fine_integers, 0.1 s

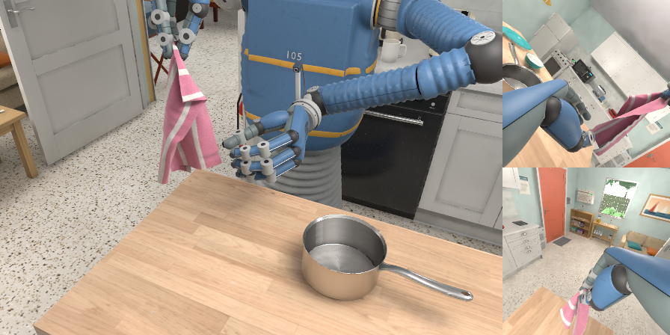R 759 -21 464, 34 6 -94, 18 -98 0, 0, tips 26 64 198, 36 85 201, 7 79 199, -22 81 194. L 692 74 218, 70 -70 -14, -71 -71 0, 32, tips 26 -47 198, 37 -105 199, 7 -105 199, -22 -105 193. Camera 1427 462 737, -74 -36 -57, -43 90 1
75906,-2066,46416,-30554,-2718,-5440,0,2568,6373,19806,3591,8471,20115,726,7869,19866,-2221,8098,19364,69157,7374,21839,18958,-7887,16529,3208,2641,-4684,19792,3677,-10489,19945,715,-10475,19930,-2228,-10455,19345

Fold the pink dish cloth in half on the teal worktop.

75952,-2106,46389,-30547,-2710,-5433,0,3030,9671,18481,3530,6159,19199,802,7120,19491,-2221,8092,19366,71658,5152,21059,18976,-7881,16539,2611,2641,-5184,19692,3678,-10180,19946,715,-10375,19930,-2229,-10338,19347
